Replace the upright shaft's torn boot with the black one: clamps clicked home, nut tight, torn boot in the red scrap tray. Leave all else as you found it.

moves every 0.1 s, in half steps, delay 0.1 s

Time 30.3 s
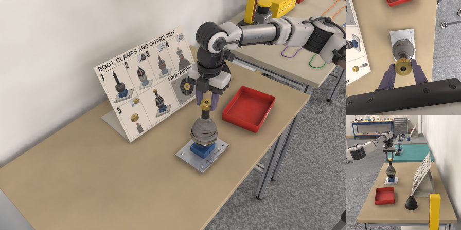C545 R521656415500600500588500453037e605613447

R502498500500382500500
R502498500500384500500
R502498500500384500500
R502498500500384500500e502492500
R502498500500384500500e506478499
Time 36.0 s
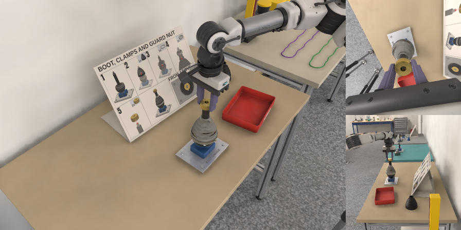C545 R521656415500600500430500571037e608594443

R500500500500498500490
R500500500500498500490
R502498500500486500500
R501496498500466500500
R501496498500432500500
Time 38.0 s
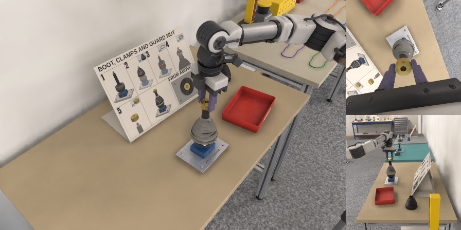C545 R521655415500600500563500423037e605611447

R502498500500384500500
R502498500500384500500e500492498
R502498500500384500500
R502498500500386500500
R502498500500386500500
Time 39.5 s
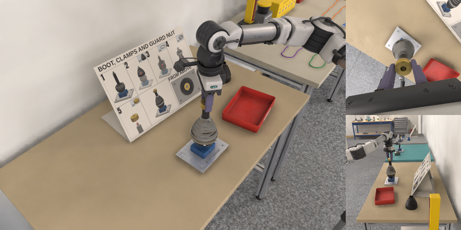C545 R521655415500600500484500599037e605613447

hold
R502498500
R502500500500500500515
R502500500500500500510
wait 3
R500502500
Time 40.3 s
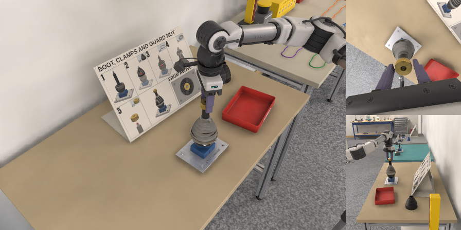C545 R521655414500600500483500599052e605613447

R500502500500504500500
R500502500500516500500
R500500500500534500500
R500500500500566500500
R500500500500592500500
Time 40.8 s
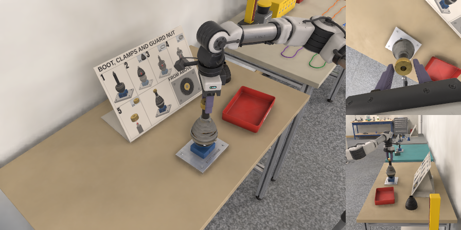C545 R521655414500600500495500600047e605612447

R500500500500606500500
R500498500500610500500
R500500500500610500500
R500500500500608500500
R500500500500608500500
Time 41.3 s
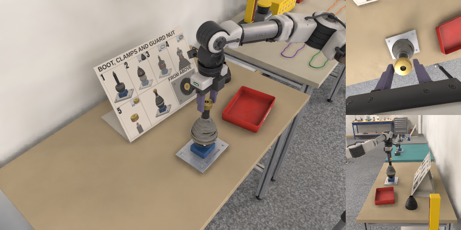C545 R521655414500600500576500565047e605609446

R500498500500610500500
R498500500500610502500
R500498500500608502500
R500500500500608500500
R500500500500608500500
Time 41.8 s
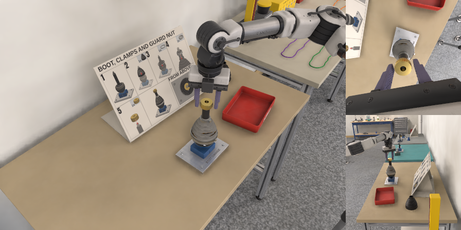C545 R521655414500600500596500473047e606604446

R500500500500610500500
R500500500500610500500
R500498500500608500500
R500500500500608500500e503490497
R500500500500610502500e502502501
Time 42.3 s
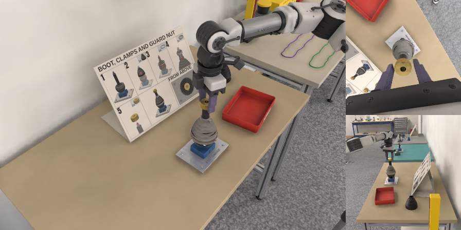C545 R521655414501600500531500405047e607598444

R500500500500610500500
R500500500500608500500e500500500
R500500500500608500500e499506502
R500502500500610500500
R500500500500610500500e499490496
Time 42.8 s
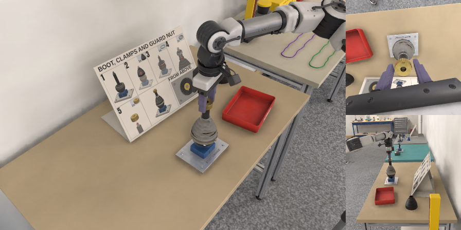C545 R521655414500600500439500421047e607599444

R500498500500608500500e498504500
R500500500500608500500
R500500500500608500500e500496498
R500500500500604500500e499506502
R500500500500582500500
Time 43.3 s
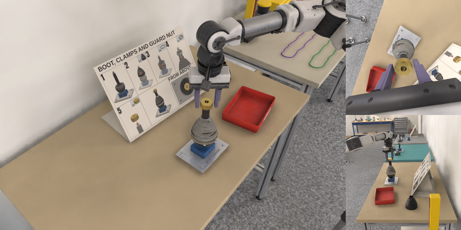C545 R521655415500600500400500507047e607597444

R500500500500554500500
R500500500500526500500
hold
R500500500
R500500500500500500460
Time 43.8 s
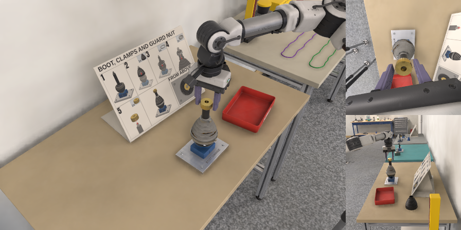C545 R521655414500600500413500549047e607597444

R500500500500500500460
R500500500500500500460
hold
R502500500500500500462
hold
R502498500500496500500
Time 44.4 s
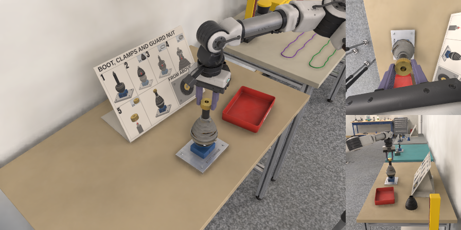C545 R521655415500600500413500549037e607597444

R502496500500484500500
R501492498500466500500e497512503
R501490498500434500500
R502490500500406500500
R502490500500394500500
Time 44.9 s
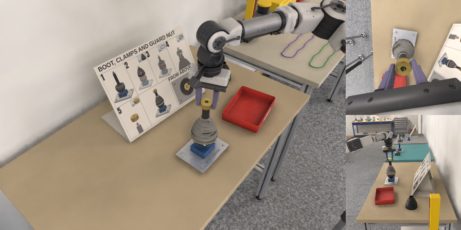C545 R521655415500600500403500525037e607600444

R502490500500392500500
R502492500500390500500
R502492500500390500500
R502492500500392500500
R502492500500392500500
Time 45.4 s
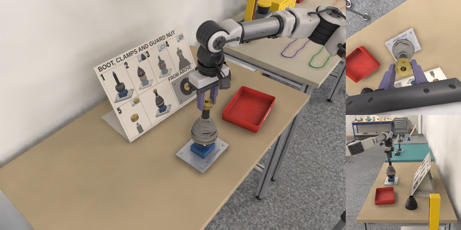C545 R521655415500600500425500434037e606605446

R502492500500392500500
R502492500500390500500
R502492500500390500500
R502492500500392500500
R502492500500392500500
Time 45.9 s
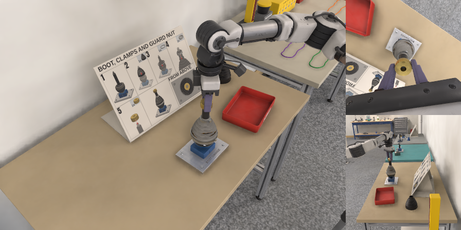C545 R521655415500600500512500401037e605609446

R502492500500390500500
R502492500500390500500e498498499
R502492500500392500500e501486498
R502492500500392500500
R502492500500390500500
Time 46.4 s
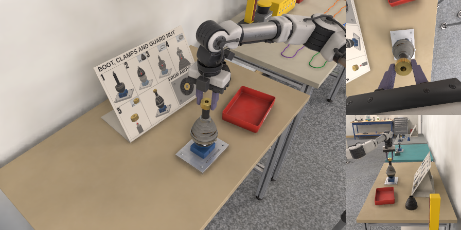C545 R521655415500600500589500455037e605610447

R502492500500390500500
R502494500500392500500e500500500
R501494498500392500500e499482496
R502494500500392500500
R502494500500390500500
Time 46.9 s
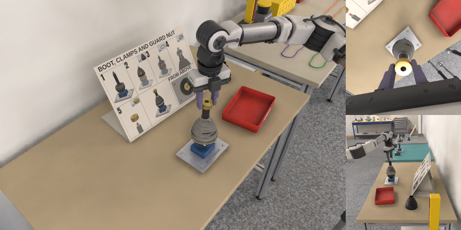C545 R521655415500600500588500548037e605611447

R502494500500390500500
R502494500500390500500
R502494500500396500500
R502494500500420500500
R502496500500448500500
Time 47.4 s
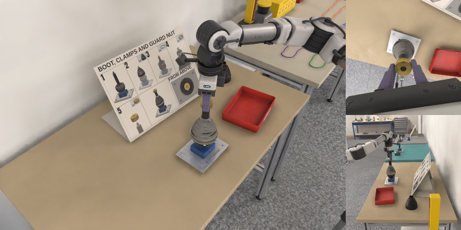C545 R521654415500600500509500600037e605613447

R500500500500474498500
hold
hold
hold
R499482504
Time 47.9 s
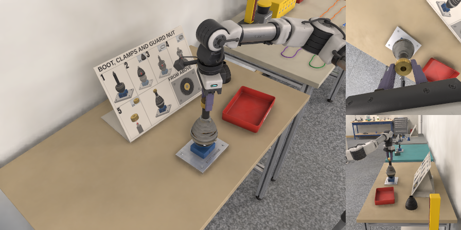C545 R521654415500600500485500599037e604614447

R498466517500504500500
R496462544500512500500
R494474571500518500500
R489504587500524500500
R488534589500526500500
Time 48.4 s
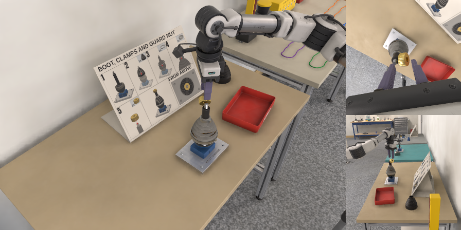C545 R520648423500600500492500600038e605611447

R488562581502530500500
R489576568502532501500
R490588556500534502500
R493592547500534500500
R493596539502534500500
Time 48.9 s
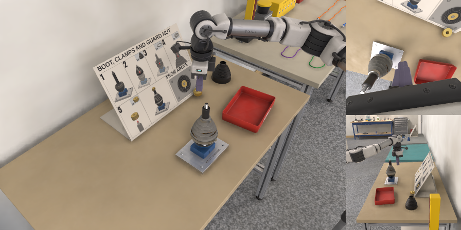C545 R517663442500600500519500598000e607618449

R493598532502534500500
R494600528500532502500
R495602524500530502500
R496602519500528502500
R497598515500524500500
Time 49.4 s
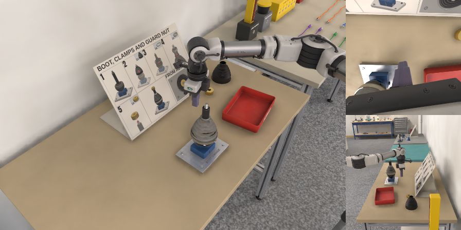C545 R516689451500600500547500588000e606630449

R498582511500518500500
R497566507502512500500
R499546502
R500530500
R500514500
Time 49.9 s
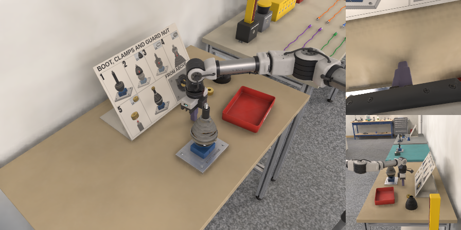C545 R515709453501600500560499580000e605640448

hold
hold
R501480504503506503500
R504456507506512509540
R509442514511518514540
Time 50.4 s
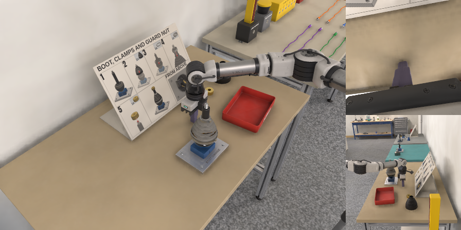C545 R515710453500600501561499580000e605640448

R515446521514522517540e551480525
R519456526516526517540
R521464530516526517540
R524470533518526516540
R527478535520526514530
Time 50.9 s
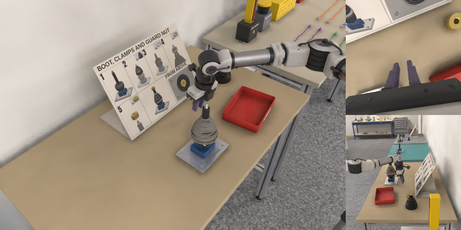C545 R519697459487598515575500566026e617634454

R525484537521526511500
R526488539521526511500
R526494541521528511500
R526498541521528511500
R525502544523526511500e519502502
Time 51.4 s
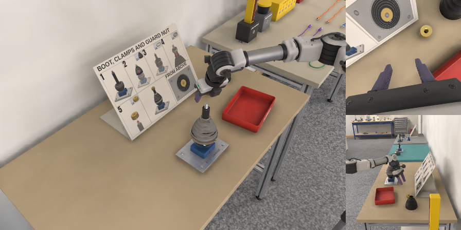C545 R526693469482591536589500546056e626631457

R525506544525526509500e515506503
R523510546524526507500e506510501
R524516548524526505500
R520522551524526505500
R518532551524526505500
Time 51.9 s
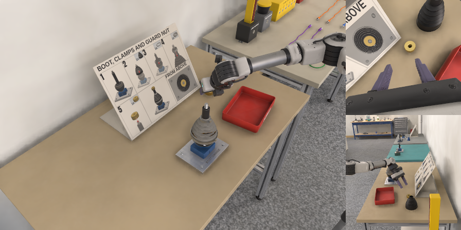C545 R532694480486580558597500523056e629632457

R511536549519520502500
R506534542513512501500
R502522526506506501500
hold
hold
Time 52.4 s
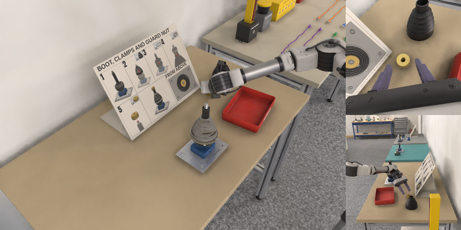C545 R534703492494571570600500508056e625637456

hold
R497512515
R496524528
R498530533
R498526527
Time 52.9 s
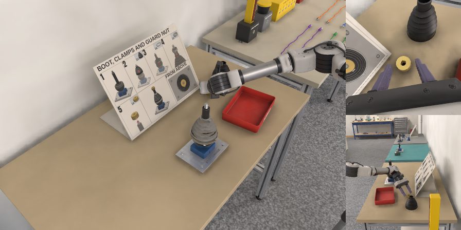C545 R534706495494571571600500508056e624638455

R500516516
R499506506
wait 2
R500500500500500500460
R500500500500500500460
R500500500500500500460
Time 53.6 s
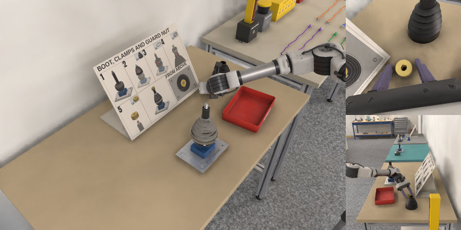C545 R533709498494571571600500508056e623640455

hold
R500500500500500500460
R500500500500500500490
R500498500500500500490
R500490500500500500490
R500480500
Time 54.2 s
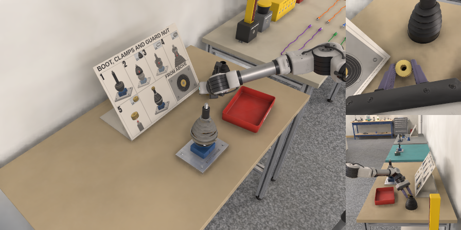C545 R533708498494571570600500508037e623640455

R500474500
R500476500
R500484500
hold
hold
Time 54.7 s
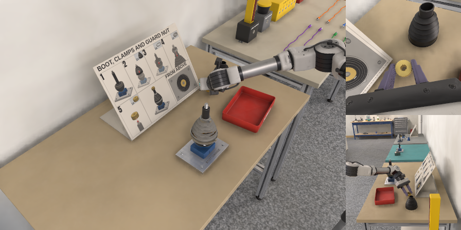C545 R533704498494571570600500508037e624637456

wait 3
R498496492490506500500
R497494486477512499500
R494492483469516499500e486504495
R494494483467518501500
R493496481466518502500
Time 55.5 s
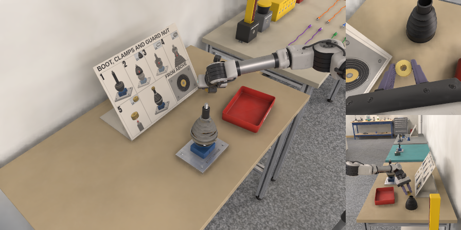C545 R533703496499579561600500501037e622637455

R495496481466518502500
R495498481466518504500
R493500481466518506500
R493500481466518506500
R493500481466518506500
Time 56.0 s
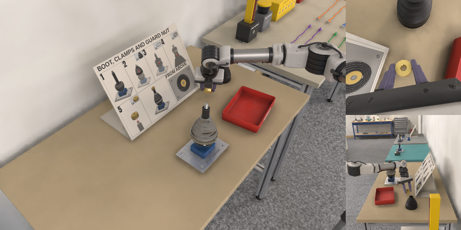C545 R531702491505594533599500484037e617639453

R493498479467518508500
R493500481467518510500
R493502481468518512500
R493502481468518512500
R493502479468518512500
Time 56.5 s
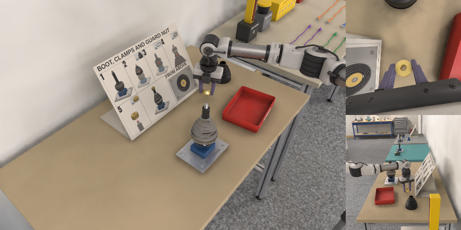C545 R530702486501600503595500468037e614641452

R493502479468518514500
R493502481471518515500
R493502481471518515500
R493504479469518517500
R493504481469518517500
